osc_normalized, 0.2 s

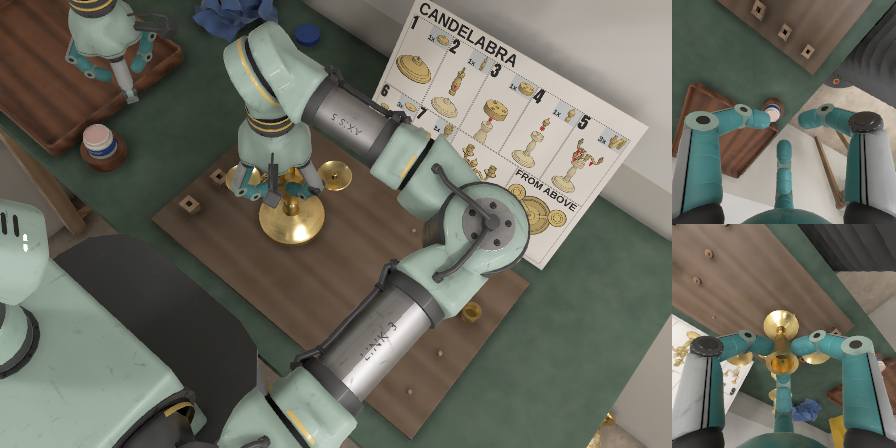R 392 19 255, 0 -1 -100, -20 98 -1, 21, tips 0 -21 131, 16 8 131, -15 8 131. L 370 305 271, 0 0 -100, -43 -90 0, 35, tips 0 25 132, 22 -12 132, -22 -12 132. Base. Camera 73 -321 1011, 38 28 -88, 64 -77 3

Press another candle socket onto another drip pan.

[-0.034, 0.220, 0.000, 0.000, 0.000, 0.000, 0.92, 0.000, 0.000, 0.000, 0.000, 0.000, 0.000, 0.000, 0.000, 0.000, 0.000, 0.000, 0.000, 0.000, 0.000, 0.000, 0.52, 0.000, 0.000, 0.000, 0.000, 0.000, 0.000, 0.000, 0.000, 0.000, 0.000, 0.000, 0.000]
